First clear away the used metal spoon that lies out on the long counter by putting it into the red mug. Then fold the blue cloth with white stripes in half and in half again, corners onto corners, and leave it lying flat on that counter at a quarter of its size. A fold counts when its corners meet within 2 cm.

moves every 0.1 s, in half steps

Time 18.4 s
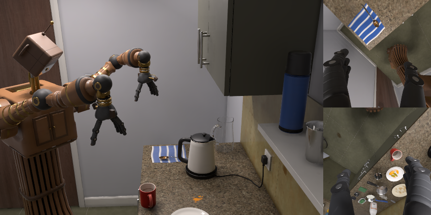C520 R437644558500600500569500572126t500425645i523574647m500574647r477574647e362611590 L471646701500600500431500428126t500576645i523426647m500426647r477426647e420607767

Lt500499500i500501500m500501500r500501500
L506510498t500491500i500509500m500509500r500509500
L514526495t500488500i500512500m500512500r500512500
L515524494t500489500i500511500m500511500r500511500
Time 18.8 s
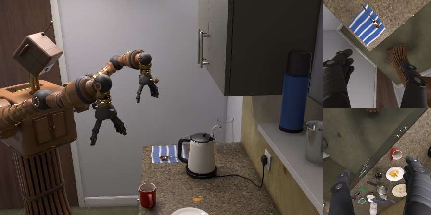C520 R437644558500600500569500572126t500425645i523574647m500574647r477574647e362612590 L472649700500600500431500428112t500566645i523436647m500436647r477436647e421609767

L508512497t500492500i500511500m500511500r500511500
R498498501 Lt500493500i500511500m500511500r500511500
Lt500494500i500511500m500511500r500511500
Lt500494500i500511500m500511500r500511500
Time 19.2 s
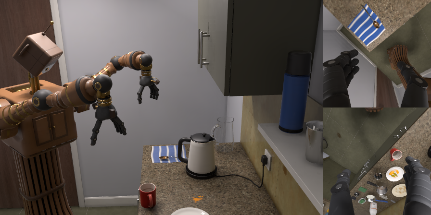C520 R437643558500600500569500572126t500425645i523574647m500574647r477574647e362611590 L473650700500600500431500428094t500559646i523448647m500448647r477448647e422609767

Lt500493499i500511500m500511500r500511500
Lt500492499i500511500m500511500r500511500
Lt500491500i500511500m500511500r500511500
R498496501e498492501 L500496500t500490500i500512500m500512500r500512500
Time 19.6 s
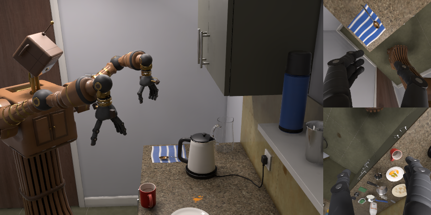C520 R438644558500600500569500572126t500425645i523574647m500574647r477574647e362611590 L473650700500600500431500428070t500550645i523463647m500463647r477463647e422609767

R497486499e498482501 L497486499t500490500i500512500m500512500r500512500e500486500
R497472499e500472500 L497472499t500490500i500512500m500512500r500512500e500472500
R500460500e503472498 L498460501t500490500i500513500m500513500r500513500e499460498
R500450500e507480493 L500452500t500488500i500511500m500511500r500511500e496450498
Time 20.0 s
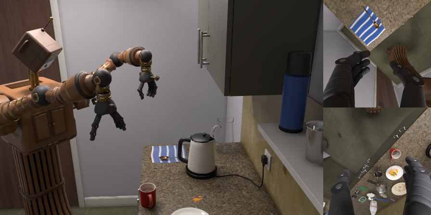C520 R437636558500600500569500572126t500425645i523574647m500574647r477574647e362606590 L473643700500600500431500428044t500539645i523477647m500477647r477477647e422603766

R500446500e507478493 L500446500t500488500i500506500m500506500r500506500e495444496
R500450500e503466498 L500448500t500488500i500504500m500504500r500504500e496448498
R500456500e500456500 L498456501t500487500e500456500
R500456500e500456500 L498456501t500498499i500502499m500502499r500502499e500458500
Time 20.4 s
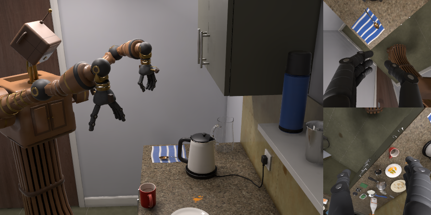C520 R437626558500600500569500572126t500425645i523574647m500574647r477574647e363599589 L473632700500600500431500428025t500525646i523482647m500482647r477482647e421592766

R500454500e500458500 L498454501t500492497i500505498m500505498r500505498e499454498
R500456500e498454501 L500456500t500485494i500508497m500508497r500508497e500456500
R500454500e500456500 L500454500t500496500i500499500m500499500r500499500e500456500
R500454500e500456500 L500454500t500499502e500456500
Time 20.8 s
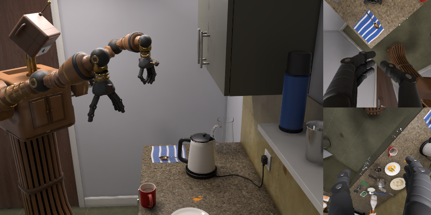C520 R437616558500600500569500572126t500425645i523574647m500574647r477574647e363589589 L473622700500600500431500428013t500517643i523486645m500486645r477486645e421582766

R500454500e500454500 L498454501t500500501i500498501m500498501r500498501e500456500
R500454500e498454501 L498456501t500502501i500498501m500498501r500498501e500458500
R500462500e495442503 L498462501t500500501e504466502
R500474500e491434508 L500474500e508478504
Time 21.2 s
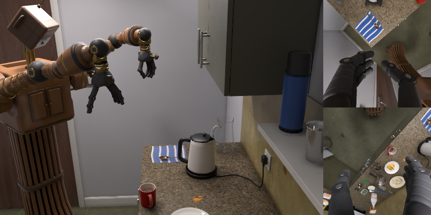C520 R437608558500600500569500572126t500425645i523574647m500574647r477574647e363578589 L473614700500600500431500428017t500519644i523484646m500484646r477484646e421573766

R498486501 L500488500
Li500499500m500499500r500499500
hold
hold
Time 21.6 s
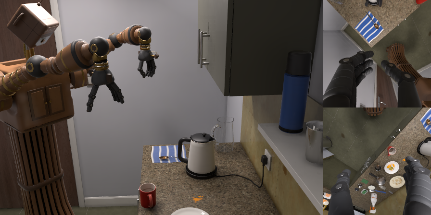C520 R437606558500600500569500572126t500425645i523574647m500574647r477574647e362573590 L473613700500600500431500428018t500519645i523483647m500483647r477483647e422572767

hold
hold
hold
L504500502
L511502502499498498500
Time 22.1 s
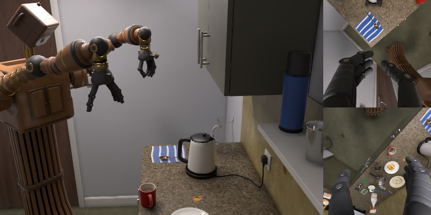C520 R437606558500600500569500572126t500425645i523574647m500574647r477574647e362573590 L473613700500600500431500428018t500519645i523483647m500483647r477483647e422572766

L517504503495496496500
L523508506495494496500
L531512510495494496500
L537514511494492495500
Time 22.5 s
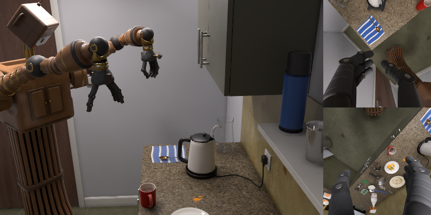C520 R437606558500600500569500572126t500425645i523574647m500574647r477574647e362573590 L478614701502600497433499426018t500519645i523483647m500483647r477483647e424577767

L543518509493490493500
L547522511493490493500
L551526514493488493500
L555532513493486493500
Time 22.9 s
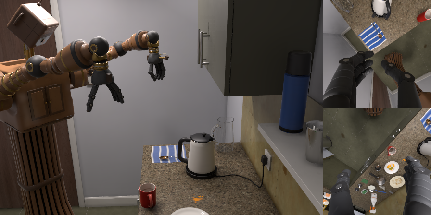C520 R437606558500600500569500572126t500425645i523574647m500574647r477574647e362573590 L489620703508599491440497420018t500519645i523483647m500483647r477483647e428587768

L558538513493484493500
L559544515493482493500
L559550515493482493500
L558558513492482496500e524586486
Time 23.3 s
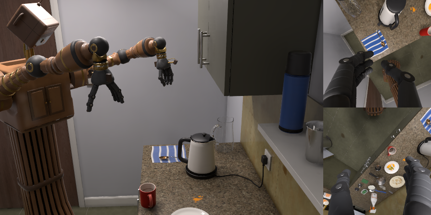C520 R437606558500600500569500572126t500425645i523574647m500574647r477574647e362573590 L503630706514598486450495413018t500519645i523483647m500483647r477483647e433601767

L557564509492480496500e525582480
L556572507495480496500e520580476
L552578505496480498500e519578472
L547584501496478501500
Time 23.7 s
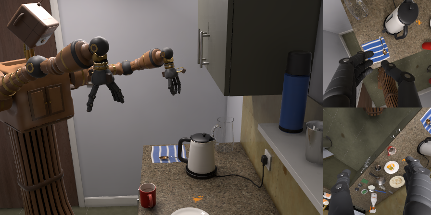C520 R437606558500600500569500572126t500425645i523574647m500574647r477574647e362573590 L514643708517597484462491408018t500519645i523483647m500483647r477483647e438619762

L540590499497478502500
L534594493499480503500
L528596488501482504500
L522598482502484506500
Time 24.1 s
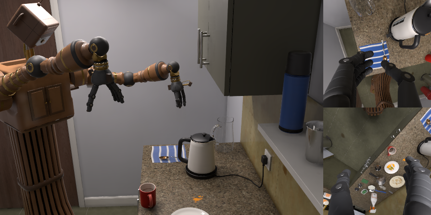C520 R437606558500600500569500572126t500425645i523574647m500574647r477574647e362573590 L523667707516597484479488403018t500519645i523483647m500483647r477483647e441636752

L514598478505484507500
L508598473505486507500
L500594468505488507500
L493590466505488507500
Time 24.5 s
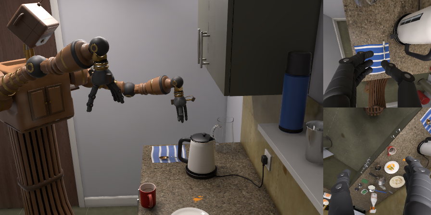C520 R437606558500600500569500572126t500425645i523574647m500574647r477574647e362573590 L525686702512598488489489401018t500519645i523483647m500483647r477483647e441650740

L491584465506490508500
L488578462507492507500
L485572461507494507500
L482566464506494505500
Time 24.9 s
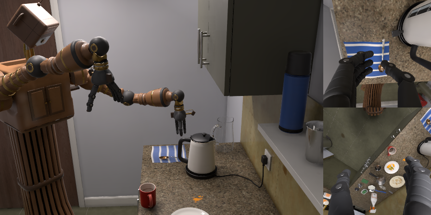C520 R437606558500600500569500572126t500425645i523574647m500574647r477574647e362573590 L523704694507600493496493400018t500519645i523483647m500483647r477483647e440659728

L481558465506496505500
L480550468506498505500
L482540471503498505500
L486534476503498505500
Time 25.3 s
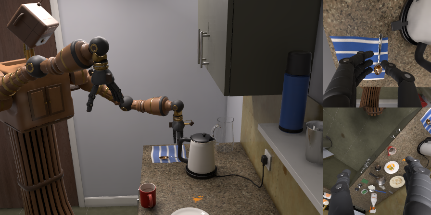C520 R437606558500600500569500572126t500425645i523574647m500574647r477574647e362573590 L518718686502600498500498400018t500519645i523483647m500483647r477483647e438665720

L488526479
L490518485503500501500
L492512491503500501500
hold
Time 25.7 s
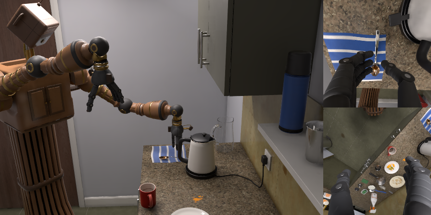C520 R437606558500600500569500572126t500425645i523574647m500574647r477574647e362573590 L516722683500600500500500400018t500519645i523483647m500483647r477483647e437667716

hold
hold
hold
L497516499
L496536501
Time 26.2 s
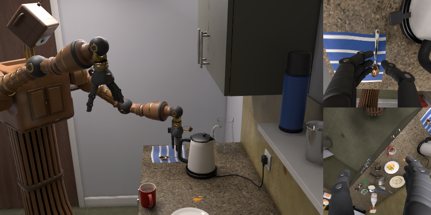C520 R437606558500600500569500572126t500425645i523574647m500574647r477574647e362573590 L516725682500600500500500400018t500519645i523483647m500483647r477483647e437667716

L493554500
L494562502
L494558502
L497544499
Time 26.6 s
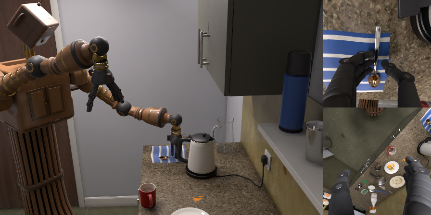C520 R437606558500600500569500572126t500425645i523574647m500574647r477574647e362573590 L514738682500600500500500400018t500519645i523483647m500483647r477483647e435670713

L498530501
L500518500
L499510498
Lt500501500
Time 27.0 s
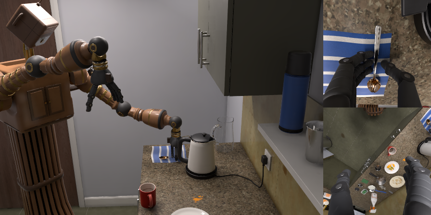C520 R437606558500600500569500572126t500425645i523574647m500574647r477574647e362573590 L515741682501600500500500400017t500518645i523483646m500483646r477483646e435670711

L498508501
hold
hold
L497504502t500502501
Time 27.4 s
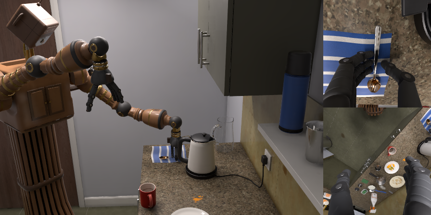C520 R437606558500600500569500572126t500425645i523574647m500574647r477574647e362573590 L515741682501600500500500400017t500518644i523483646m500483646r477483646e435670712

R503500501 L498500504t500498501i500504501m500503501r500503501
L499498503t500496500i500504500m500504500r500504500
Lt500495500i500505500m500505500r500505500
Lt500495500i500506500m500506500r500505500
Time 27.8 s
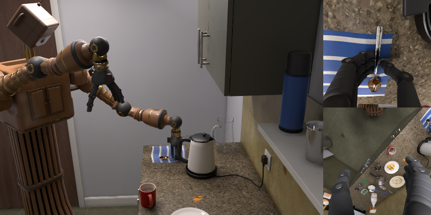C520 R438606558500600500569500572126t500425645i523574647m500574647r477574647e362574590 L515741683500600500500500400011t500516645i523486647m500486647r477486647e435670712

Lt500495500m500505500r500505500
Lt500495500i500506500m500505500r500505500
Lt500501500i500506500m500503500r500505500
Lt500501500i500501500m500501500r500503500
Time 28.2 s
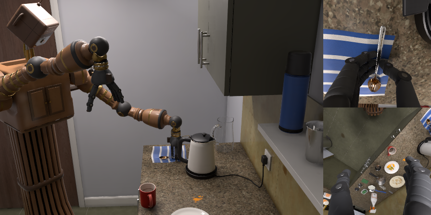C520 R437606558500600500569500572126t500425645i523574647m500574647r477574647e362574590 L514740683500600500500500400006t500514646i523492648m500490647r477491647e435670712

Lt500495498i500503498m500503498
Lr500502499
Lm500503499
hold
hold
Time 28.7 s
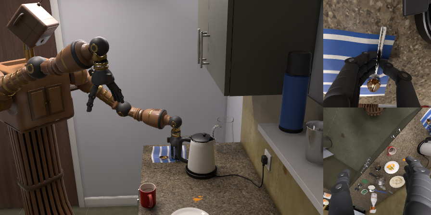C520 R437606558500600500569500572126t500425645i523574647m500574647r477574647e362574590 L514740683500600500500500400004t500513645i523492647m500491647r477492647e435670712

L498488501
L498474501
L501468502
L501468502
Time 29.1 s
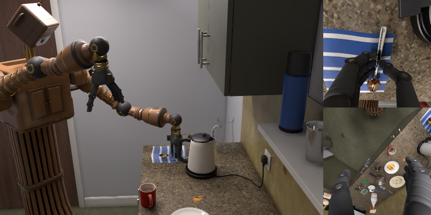C520 R438606558500600500569500572126t500425645i523574647m500574647r477574647e362574590 L514736683500600500500500400004t500513645i523492647m500491647r477492647e435670714

L500468500
L497470499
L498482501
hold
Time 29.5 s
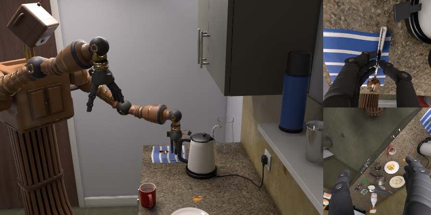C520 R437606558500600500569500572126t500425645i523574647m500574647r477574647e362574590 L514731683500600500500500400004t500513645i523492647m500491647r477492647e435669716

L500498500
hold
hold
hold
L489492495497504495500
